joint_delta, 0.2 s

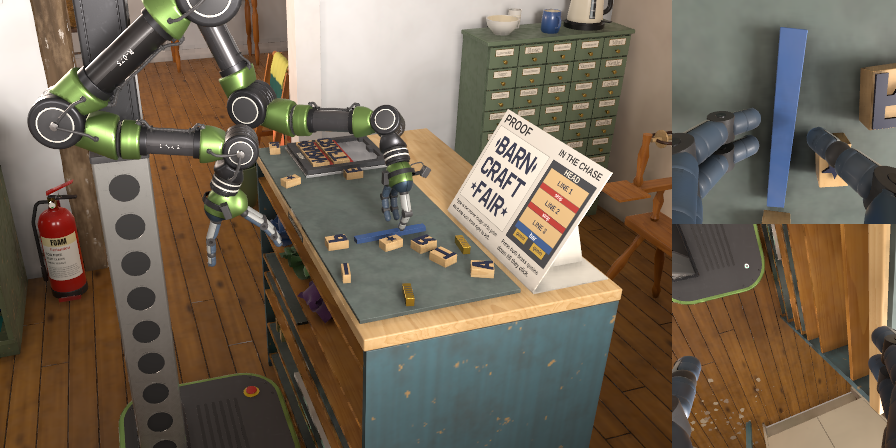R joints 10 -58 142 -1 -107 -3, 108 -227 96, 27 -3 -96, 96 -11 27, 126, tips 0 -75 146, 12 74 147, -12 74 147. L joints -33 18 76 33 -71 122, 501 -117 52, -1 1 -100, 7 -100 -1, 36, tips 0 27 145, 12 -26 146, -12 -26 146. Torso joints 755. Base. Camera -92 -1599 876, 25 85 -47, 96 -29 -1

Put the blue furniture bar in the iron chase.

Ri500500500m500500500 L500501467507528480495t500497499i500503500m500502500 B500500500
